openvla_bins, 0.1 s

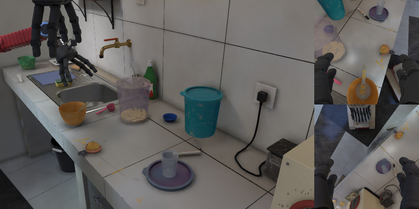R -232 -145 665, -1 91 42, 12 -41 90, 126, tips 18 -74 147, 18 74 147, -18 74 147, -18 -74 147. L -328 -120 1202, 55 83 3, -50 36 -79, 126, tips 19 74 147, 18 -74 146, -18 -74 147, -18 75 147. Camera 654, 1 -91 -42

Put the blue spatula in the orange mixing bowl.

128 128 128 128 128 128 255 128 128 128 128 128 128 128 128 128 128 128 128 129 121 122 130 127 130 255 128 128 128 128 128 128 128 128 128 128 128 128
